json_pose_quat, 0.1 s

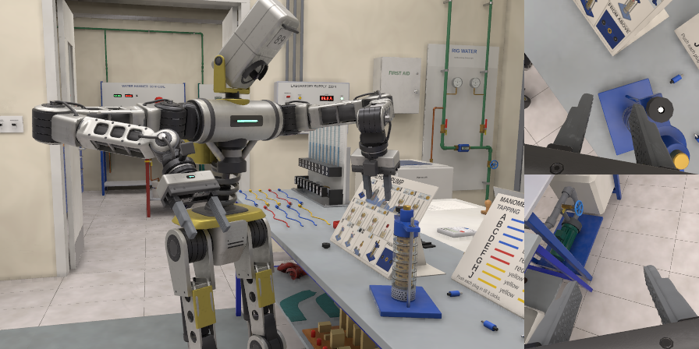R 454 -360 257, 72 1 -69, 1 -100 0, 65. L 459 163 265, -11 35 -93, 96 30 0, 39. Base. Camera 1182 -833 476, -76 63 -13, 64 77 1
{"right": {"position": [0.454, -0.360, 0.257], "rotation": [0.003, -0.920, -0.002, -0.391], "gripper": 0.065}, "left": {"position": [0.459, 0.163, 0.265], "rotation": [0.149, -0.583, -0.791, -0.109], "gripper": 0.039}, "base": [0.000, 0.000, 0.000]}

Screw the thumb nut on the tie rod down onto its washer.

{"left": {"position": [0.459, 0.165, 0.267], "rotation": [0.146, -0.520, -0.836, -0.090]}}
